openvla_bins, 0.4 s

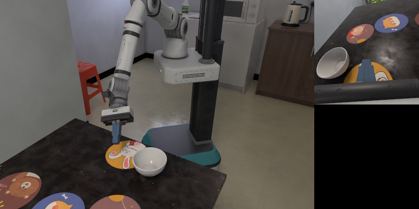R -144 127 863, 3 87 -49, -96 15 22, 0. Camera 1358, 0 -87 -49

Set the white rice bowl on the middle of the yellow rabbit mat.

167 127 106 128 127 127 104
